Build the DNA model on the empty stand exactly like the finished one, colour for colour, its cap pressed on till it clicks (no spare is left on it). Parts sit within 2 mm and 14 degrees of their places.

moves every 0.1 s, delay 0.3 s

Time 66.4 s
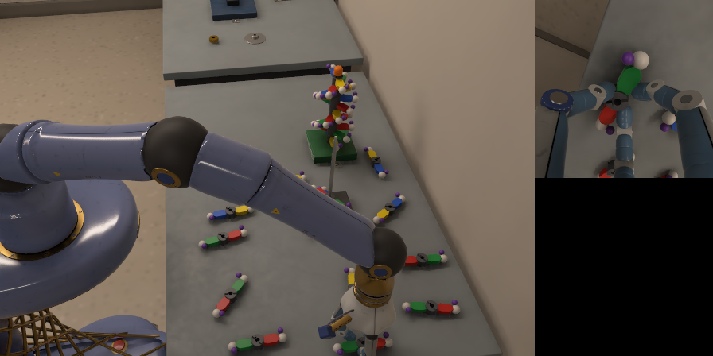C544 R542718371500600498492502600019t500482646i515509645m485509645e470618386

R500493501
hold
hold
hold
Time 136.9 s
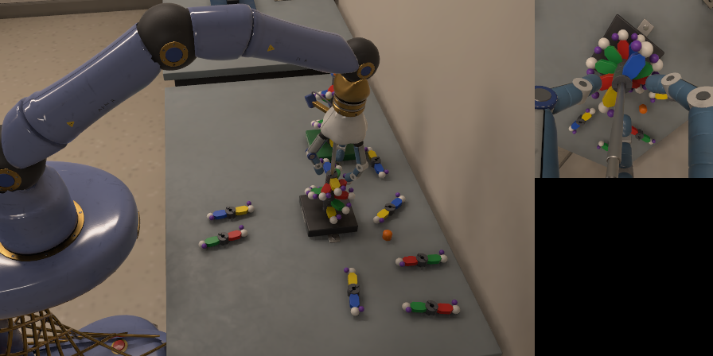C544 R533685451492600501596508525052t500466647i529517647m471517646e463598428

R479491491500486499500
R477492490500484499500
R477493489500483499500
R478494491500483500500
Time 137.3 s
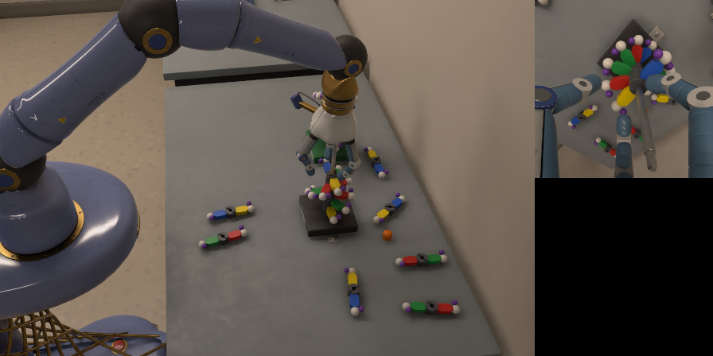C544 R527682448493600501593506537052t500466647i529517647m471517646e458591425

R479496492500483500500
R481499493500483500500
R482500494500483500500
R483503495500483500500
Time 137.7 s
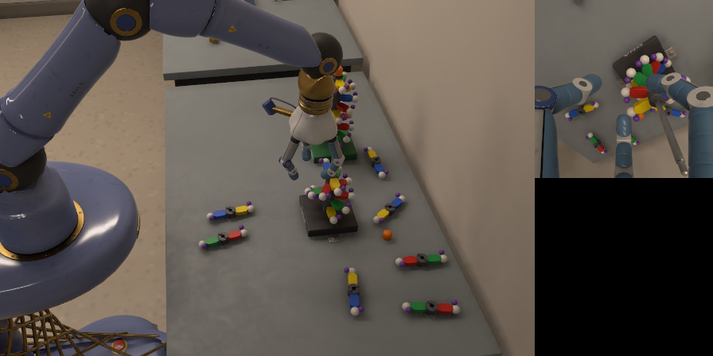C544 R518679443495600500581504559052t500466647i529517647m471517646e450582421

R484506496500483499500
R485508496500483499500
R485510497500483500500
R486512498500483500500
